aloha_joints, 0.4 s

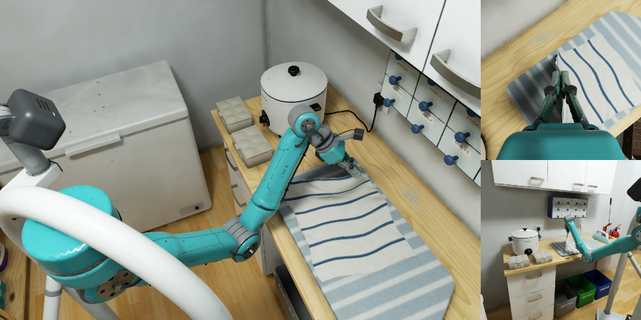R joints 24 42 102 -36 -112 -148, 873 -396 1076, 12 -66 -75, -98 -18 0, 1. Camera 133 -453 1907, 59 35 -73, 42 -90 -9
[0.422, 0.735, 1.777, -0.635, -1.959, -2.584, 0.01]

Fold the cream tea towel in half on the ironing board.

[0.508, 0.760, 1.788, -0.598, -1.952, -2.655, 0.00]
